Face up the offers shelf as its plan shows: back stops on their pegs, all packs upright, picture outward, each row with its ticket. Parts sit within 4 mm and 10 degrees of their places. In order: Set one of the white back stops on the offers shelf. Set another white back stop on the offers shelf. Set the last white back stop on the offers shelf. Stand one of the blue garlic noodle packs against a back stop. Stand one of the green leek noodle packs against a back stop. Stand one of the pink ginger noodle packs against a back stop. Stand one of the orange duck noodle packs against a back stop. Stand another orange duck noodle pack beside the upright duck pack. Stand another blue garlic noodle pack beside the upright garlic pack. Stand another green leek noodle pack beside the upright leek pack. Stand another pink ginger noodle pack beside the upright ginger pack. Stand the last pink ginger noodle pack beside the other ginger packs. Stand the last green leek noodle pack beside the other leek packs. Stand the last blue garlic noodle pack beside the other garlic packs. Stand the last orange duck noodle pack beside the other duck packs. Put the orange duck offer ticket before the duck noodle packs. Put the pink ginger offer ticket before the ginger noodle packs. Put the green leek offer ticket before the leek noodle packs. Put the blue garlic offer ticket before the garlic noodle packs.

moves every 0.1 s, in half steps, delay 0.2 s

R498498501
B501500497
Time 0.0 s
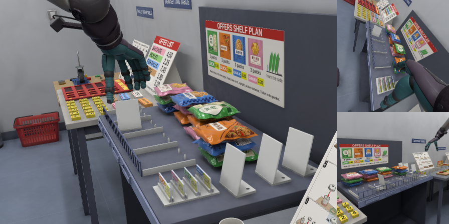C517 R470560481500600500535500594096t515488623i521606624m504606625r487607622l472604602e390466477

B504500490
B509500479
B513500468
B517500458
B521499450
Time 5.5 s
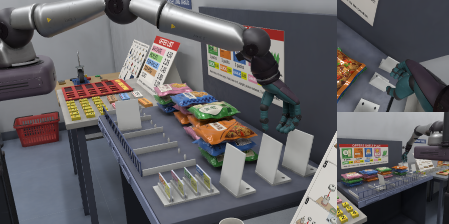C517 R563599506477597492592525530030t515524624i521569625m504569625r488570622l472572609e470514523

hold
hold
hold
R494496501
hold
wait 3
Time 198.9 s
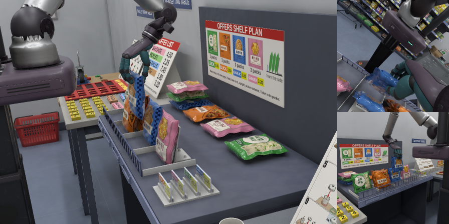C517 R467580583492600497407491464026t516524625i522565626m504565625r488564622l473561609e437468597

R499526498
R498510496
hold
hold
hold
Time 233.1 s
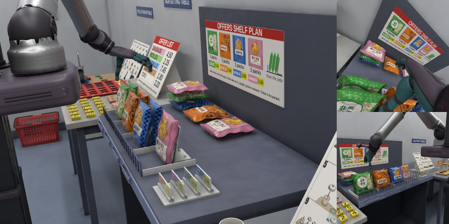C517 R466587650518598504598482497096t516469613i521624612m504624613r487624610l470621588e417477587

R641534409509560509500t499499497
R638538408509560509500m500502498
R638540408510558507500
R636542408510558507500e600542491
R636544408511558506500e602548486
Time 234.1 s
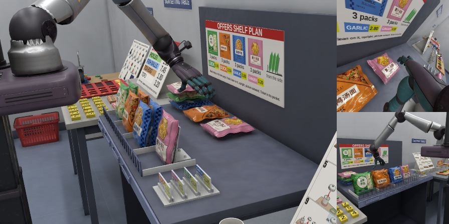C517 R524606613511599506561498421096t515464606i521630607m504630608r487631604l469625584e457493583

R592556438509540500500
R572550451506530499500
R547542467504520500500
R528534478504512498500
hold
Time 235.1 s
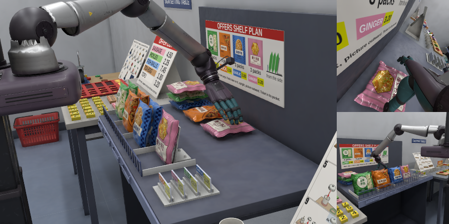C517 R545621599513599509534504406096t515464606i521630607m504630608r487631604l469625584e472513577

R501550502501500502500
R501564502
R501558502501498502500
R498540501499488503500
R496524500498476505500
R493510499497456508500
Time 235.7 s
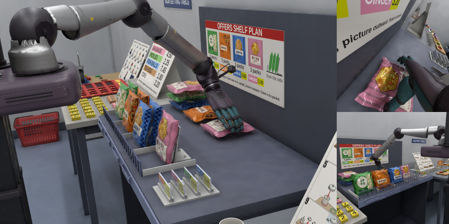C517 R546631600512599509535505406096t515464606i521630607m504630608r487631604l469625584e474524577

R493502499495438509500e504460498
R491500500492424510500t500500501
R491500500490418511500
R492500502489416510500i500499500
R494500501490416507500
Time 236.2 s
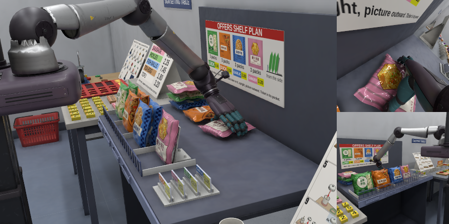C517 R544633600502600508568504426096t515463606i521630607m504630608r487631604l469625584e473516576

R493498499493414503500
R493498499496414502500
R493498499500414500500
R495498498502414499500
R492498497502414499500
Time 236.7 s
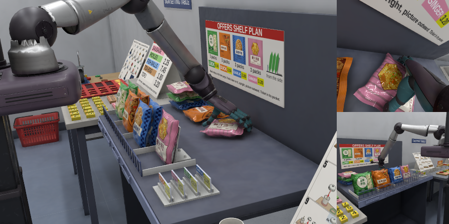C517 R543633601495600500598505480096t515463606i521630606m504630608r487631604l469625584e472508576

R493498494502414499500i500499501
R493498494500414500500t499500500
R494498496500414500500
R496500495502414499500e505532502
R497500495502412499500t499501500
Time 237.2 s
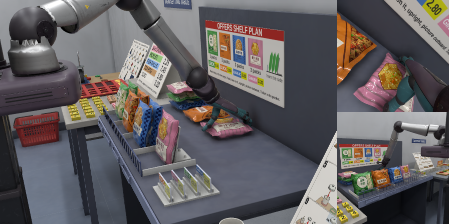C517 R542633601496600497590505542096t516463606i521630607m504630608r487631604l469625584e469509579

R497498495503412501500i501499501
R497500493503414501500
R498498492503414501500t499501501
R498500492502414499500
R499498494503414497500i500499501
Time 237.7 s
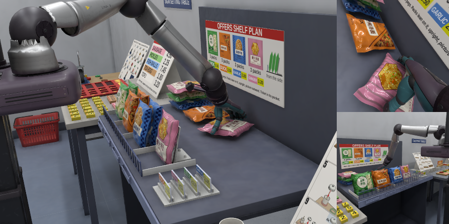C517 R541633600497600496547505588096t515463606i522630607m504630608r487631604l469625584e474515575

R499500494502414495500
R499500494503418492500
R501500493503422492500i499499500
R501498493503434492500
R500494496503448492500
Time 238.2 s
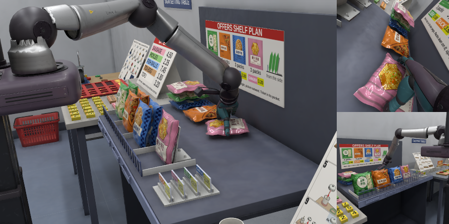C517 R541633599504600496486504599096t515464606i522630607m504630608r487631604l469625584e480523569

R498478496504468494500
R499456498
R501436497
R499426498t501500500i500501500
R499434498
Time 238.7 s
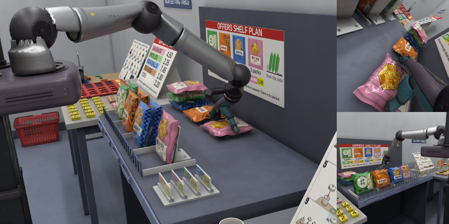C517 R541629599509600500458504591096t514464606i521629607m504630608r487631604l469625584e481522568

R499448498
R498470496
hold
R499494498
hold
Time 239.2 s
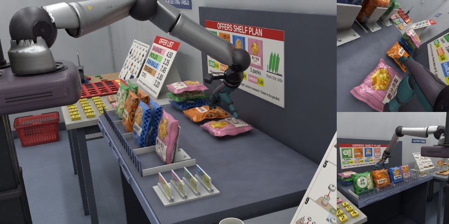C517 R541618599509600500458504591096t515464606i521630607m504630608r487631604l469625584e480515569

hold
hold
B496502500
B486506500
B471512500
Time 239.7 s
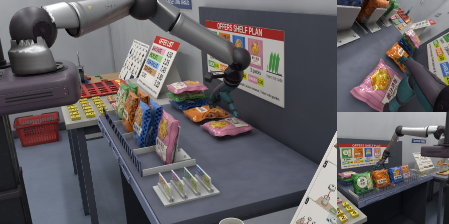C517 R541618599509600500458504591096t515464606i521630607m504630608r487631604l469625584e479515570

B458518500
B451521500
B451521500
B456518500
B466514500
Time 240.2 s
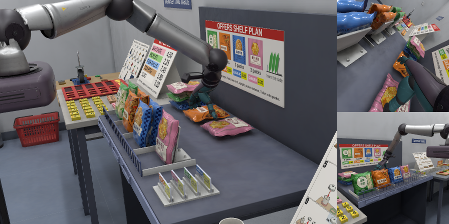C517 R517617601509600500458504591096t515464606i521630607m504630608r487631604l469625584e456514572

B480508500
hold
hold
hold
hold
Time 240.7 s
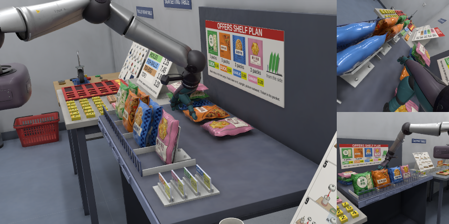C517 R508618601509600500458504591096t515464606i521630607m504630608r487631604l469625584e446515572

hold
hold
hold
hold
R504494494494486496500t500503504i500494505m500496505r500495504l501497504
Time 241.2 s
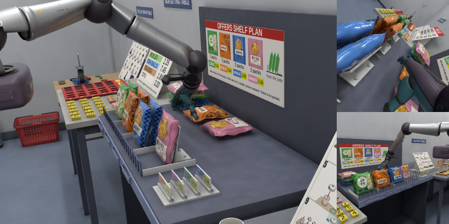C517 R508618602509600500458504591096t515464606i521630607m504630608r487631604l469625584e446515572

R507488492486470493500t500511509i500487510m500488510r500488510l502490510
R512482488477452489500t500512509i500487510m500488510r500488510l502490510
R516480486473442484500t500510507i500487509m500487509r500488509l501490509
R517480484473438479500t500506504i500488508m500488508r500488508l501492507
R518480483475436479500t500504503i500488507m500487507r500488507l500491507
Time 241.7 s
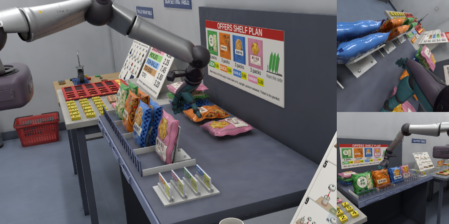C517 R510615600516598492439516578096t515475616i521616618m504618619r487619615l471614594e445518573

R518478481476436476500t500504502i500486505m500487504r500488504l501489508
R519480478477436473500t500504502i500486502m500487501r500487502l500491506
R517480479482436471500t500507504i500491501m500488500r500488501l500492505
R519480478484436470500t500508504i500488500m500488500r500487500l500494503
R518482476488436468500t500512504i500488500m500488500r500488500l501491504
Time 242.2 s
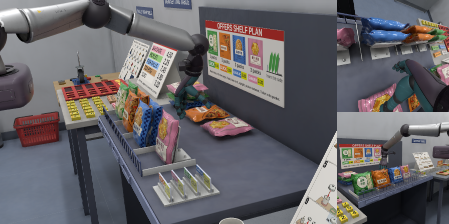C517 R515611596538592488417540538096t515483620i521596625m504597625r488599622l472600605e441518578

R518482476489436467500t500513502m500495500r500490500l501492503
R517486475493436466500t500511501m500495500r500495500l500492503
R515486475496440467500t500513500m500497500r500497500
R513492476498446472500m499500500r500499500l500497500
R513496481500456476500t500509501i500496500m500497500l500498500
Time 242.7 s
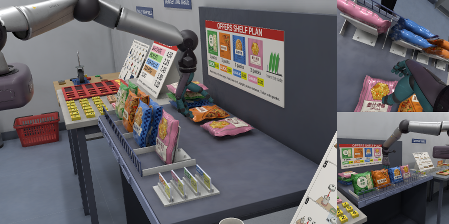C517 R520608592561579506421561496070t515500624i521584625m504586625r488586622l472589609e431512585

R509502485501466482500t500504500i501500500m500499500
R506504489501476488500t500509500i500496500m500497500
R501502493501486493500t501519498i500492499m500495499
Rt499500500i500502500m500501500
Rt499494500m500502500
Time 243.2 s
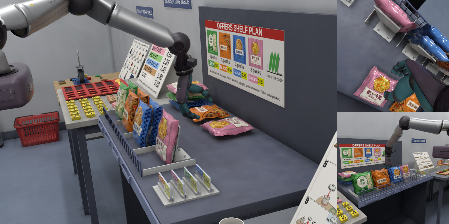C517 R522608590567571522433571478051t516515624i521579625m504583625r488585622l472587609e429508586

hold
hold
hold
R506530499500502500500
R513560500
R519584502
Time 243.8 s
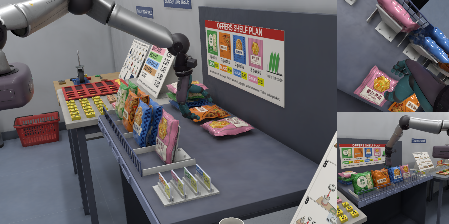C517 R522608590567570523433571478060t514509624i521584625m504585625r488585622l472587609e429509586

R524580504
R533558509500500500500
R548532513
R559512517
R563502517
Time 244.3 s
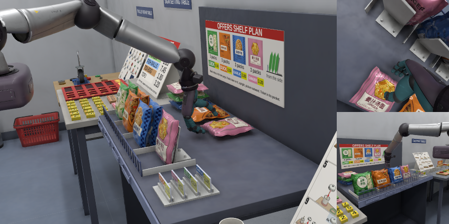C517 R528623592567571521433571478060t514509624i521584625m504585625r488585622l472587609e436523583

R558498515501500497500
R549496515503500492500
R536494512505500487500
R526492508506500484500
R515492504m500499500
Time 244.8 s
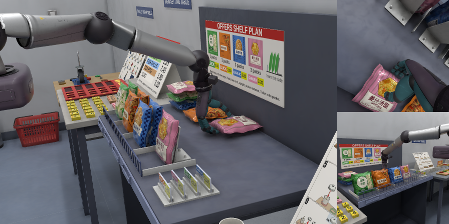C517 R540624596569569522434572478061t514509624i521585625m504585625r488585622l472587609e444532574

hold
hold
Rr500499500
hold
hold
hold
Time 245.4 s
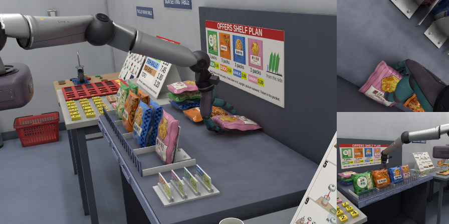C517 R543623597573565523439576480061t514509624i521585625m504585625r488585622l473587609e443532575

hold
hold
Rl501499500
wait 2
Rt501505500i500495500m500495500r500495500
hold
Ri500495500m500495500r500495500l499500500
Rt500504500i500495500m500495500r500502500
Rt500504500i500495500m500495500
Rt500504500i500495500m500501500
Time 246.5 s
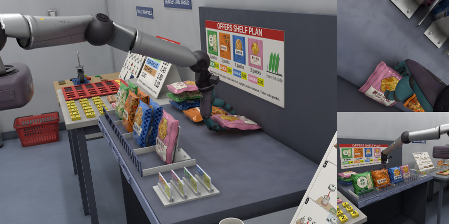C517 R543623597573565523439576480050t515514624i521579625m504579625r488581622l472587609e443532575

Rt500504500i500495500m500502500
Rt500504500i500501500
Ri500501500
Rt500503500
Rt500503500
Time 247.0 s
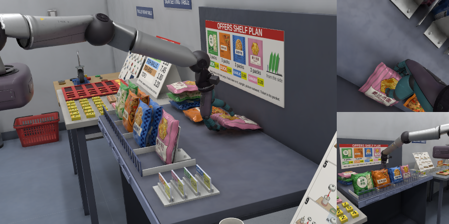C517 R543623597573565523438576480043t515520624i521577625m504580625r488584622l472587609e443532575

Rt500503500
Rt500503500
Rt500503500
hold
Rt499503500
hold
Rt500503500
R497496497t500503500
R497494497t501510497i500493499m500497499r500499500l500499500
R491482495498500505500t502521493i499486498m500493499r500497500l500498500
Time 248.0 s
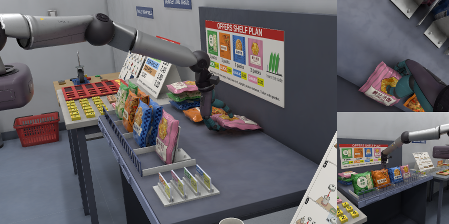C517 R543623597573565523439576480037t515527625i521578626m504580625r488584622l472587609e443532575

R483460492496500515500t503530487i499480496m500490498r500495500l500498500
R473436488492500526500t503528488l500498500
R465420485489500534500t503527489i500480496m500491498r500495499l500498500
R459412484488500536500i500479495m501490498r500495499l500498500
R455406483487500539500l500498500
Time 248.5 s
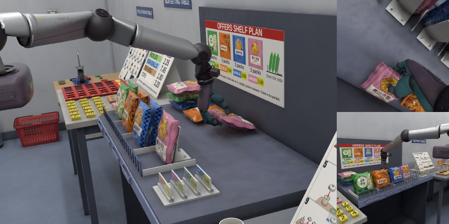C517 R539615596564574521430568477030t516532623i521577625m504578625r488579622l472583609e444527575

R455398483489500534500l500498500
R452392482490500531500
R450386481493500523500t502527489m500492498r500497500l500498500
R447382480494500516500
R450386483496500511500e465416520
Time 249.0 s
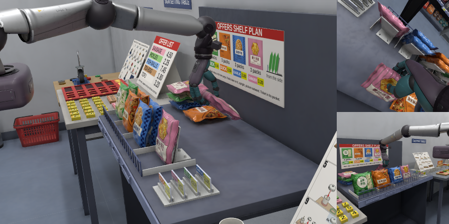C517 R529594593545588514416547473030t516531623i521576625m504576625r488577621l472581609e445517573

R455398483497500508500i499481496r500497500l500498500e471424513
R465420485499500507500
R474442488498500505500
R483464492t501527489r500496499l500498500
R490480493
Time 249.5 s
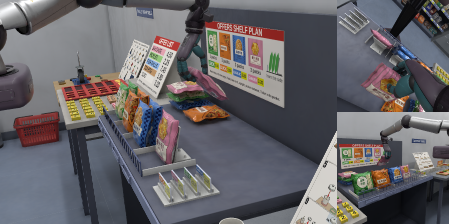C517 R520575590539591513413541472030t516531623i521576625m504576625r487577622l472579609e439501576

hold
Rl500498500
hold
hold
R491492491499518503500
R482488484499536507500
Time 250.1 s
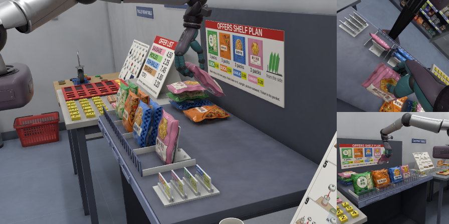C517 R519573589539591512413541471030t516531624i521575625m504576625r487576621l472577609e438500577

R473482475499554512500
R468478469500564513500
R467478467502570514500
R466478465502574514500t500528488l501498500
R466480465504574514500
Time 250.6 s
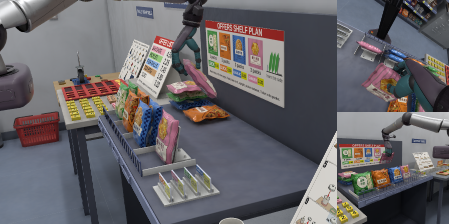C517 R514570585534594498406534505030t516531624i521575625m504576625r487576621l472577609e438497575

R466480465504574514500
R466480465507574515500
R468480464509574514500
R467482462510574511500
R467484462511572510500
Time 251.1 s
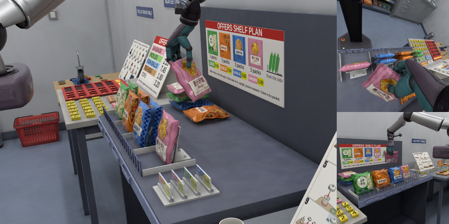C517 R507566577519597487420523555030t516531624i521575625m504576625r487576621l473577609e436489573

R467484462510572508500
R466486460512572508500
R466488460514574507500
R465490461513574505500
R465490461514574502500
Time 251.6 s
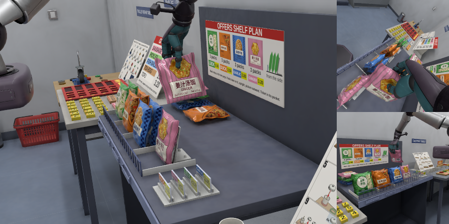C517 R500564570506599489459513590030t516531624i521575625m504576625r487576621l473577609e431480571

R464492459514574502500t500527489r501497500l500498500
R464494459515572500500
R464496459514572498500
R462498460514572496500e452462500
R460502461514574496500
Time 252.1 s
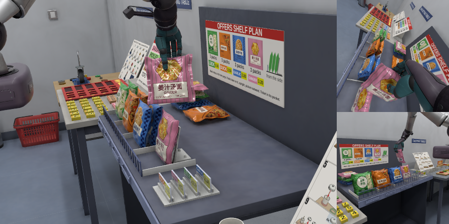C517 R493563562501600498511502599030t515531624i521575625m504576625r488576622l472577609e423469569

R460506461513574494500
R460510461512574492500
R462514460511572490500
R462520460511572490500e447486514
R462532460510574489500e453504528
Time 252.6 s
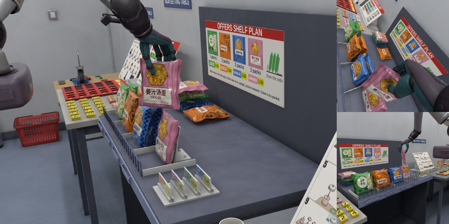C517 R485564555507600506561491579030t515531624i521575625m504575625r488576622l472577609e412462569

R461548463508572488500e459526545
R463572468504564489500e482558566
R470590472502552490500e503590578
R482594480501534493500e524604575
R490588487e533600557
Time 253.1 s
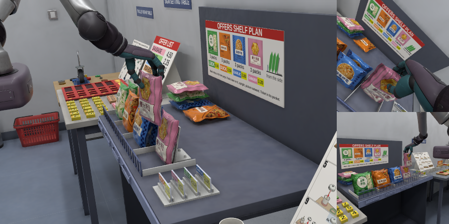C517 R478576549517598506590482540030t515531624i521575625m504575625r488576622l472577609e406469579

R496568491e533580538
R497548493
R497526495
hold
hold
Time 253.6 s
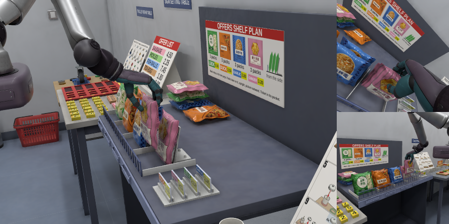C517 R477590547520598505592480533030t515531624i521575625m504575625r488576622l472577609e412485587

R499498498
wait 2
R500516500500502500500
R502534499501502502500
R502552499t499527489i500482496
R501558497e522562519
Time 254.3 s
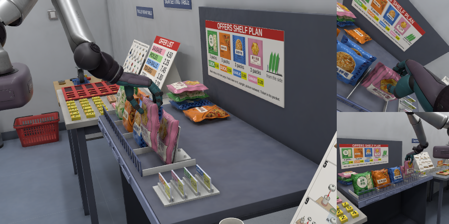C517 R477593547519598505592480533030t515531624i521575625m504575625r488576622l472577609e413488588

R497556499
R497548497
R498532496
R498520496
R499510498
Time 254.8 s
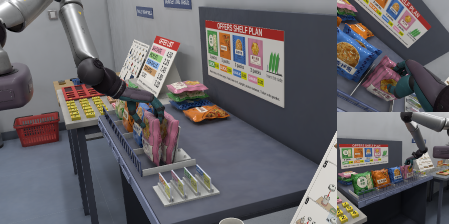C517 R477604547519598505593481533030t515530624i521575625m504575625r488576622l472577609e417499591

hold
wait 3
R497500497t500521493i500487498m500495499
R494500496t500507498i500495499m500498499r500499500l500499500
R493500494t500499500i500501500m500501500r500501500l500501500
R493498494t500497500i500503500m500503500r500504500l500503500
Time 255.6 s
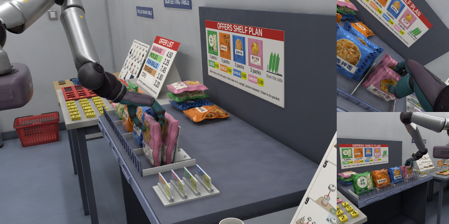C517 R477605548519598505593481532030t515530624i521575625m504575625r488576622l472577609e417500591

R498490496t500496500i500505500m500505500r500506500l500506500
R504478498t500488500i500506500m500506500l500503500
R506468499i500503500m500502500r500499500l500500501
R507460501t500493500i500499500m500497501r500496500l500498500
R504450500i500496500e480448490
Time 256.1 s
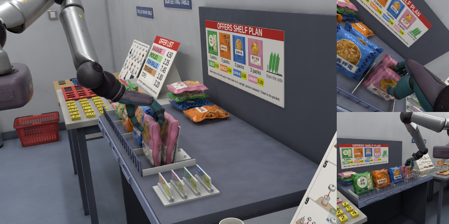C517 R477603547519598505593481533045t515521624i521581625m504581625r488581622l472581609e417498590

R504436500e472436487
R503430497
R501434497
R501448497
R499462498
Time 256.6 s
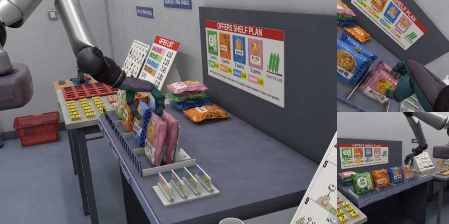C517 R478591548519598505593481533046t515517624i521578625m504577626r488577622l473579609e412485587

R499478498
R499488498
hold
hold
hold
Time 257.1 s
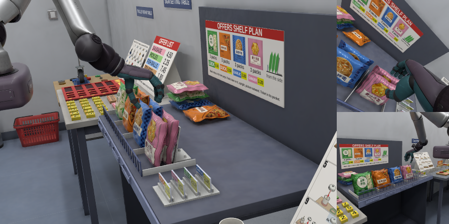C517 R478585548519598505593481532045t515517624i521577625m504577625r488577622l473579609e410479585

hold
B501505500
B503513500
B505523500
R497500503 B506532500
B507540500
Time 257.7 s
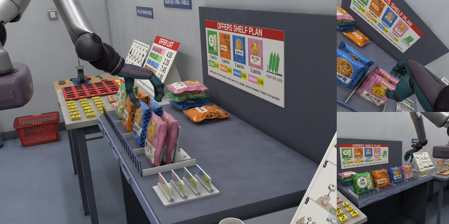C517 R478585551519598505593481532045t515517624i521577625m504577625r488577622l473579609e409479590

B509547500
B510553500
B511558500
B512562500
B512564500
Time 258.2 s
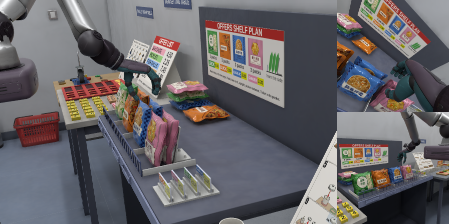C517 R475585576519598505593481532045t515517624i521577625m504577625r488577622l473579609e406479616

B512565500
B512564500
B512562500
B512559500
B511555500
